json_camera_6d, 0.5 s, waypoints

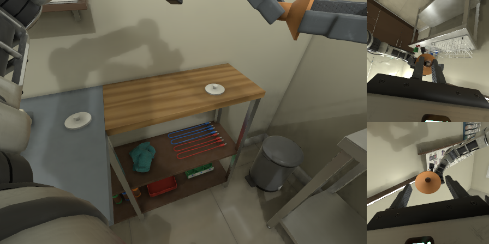R 167 -135 214, -84 -37 39, -54 58 -61, 84. L 125 -154 233, 69 72 7, 54 -57 61, 20. Base. Head 33 43. Camera 393, 0 -73 -68
{"right": {"position": [0.167, -0.135, 0.214], "rotation": [-0.004, 0.728, 0.686, -0.538, 0.576, -0.615], "gripper": 0.084}, "left": {"position": [0.125, -0.154, 0.233], "rotation": [-0.484, 0.381, 0.788, 0.544, -0.574, 0.612], "gripper": 0.020}, "base": [0.000, 0.000, 0.000], "head": [0.575, 0.752]}

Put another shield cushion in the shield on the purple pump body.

{"right": {"position": [0.166, -0.136, 0.214], "rotation": [-0.004, 0.728, 0.686, -0.539, 0.576, -0.614], "gripper": 0.051}, "left": {"position": [0.125, -0.154, 0.233], "rotation": [-0.483, 0.381, 0.788, 0.545, -0.574, 0.612], "gripper": 0.000}, "base": [0.000, 0.000, 0.000], "head": [0.575, 0.752]}
